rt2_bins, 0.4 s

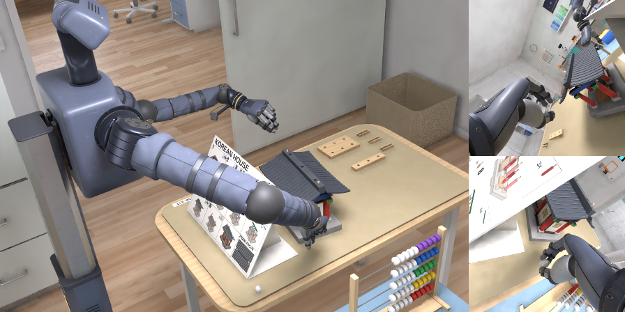R 523 -254 105, 1 -1 -100, 70 72 0, 11, tips 15 33 124, 24 58 125, 7 58 125, -10 42 58, -21 41 52. L 675 173 248, 45 -45 -77, -10 83 -55, 16, tips 15 -31 125, 24 -62 125, 6 -62 125, -10 -41 66, -22 -39 60. Base. Camera -219 -1291 1263, 38 75 -55, 86 -50 -9

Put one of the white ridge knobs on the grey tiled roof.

0 134 125 177 128 128 123 255 128 128 128 128 128 128 128 128 128 128 128 128 128 128 128 128 128 128 128 128 128 212 128 128 128 128 128 128 128 128 128 128 128 128 128 128 128 128 128 128
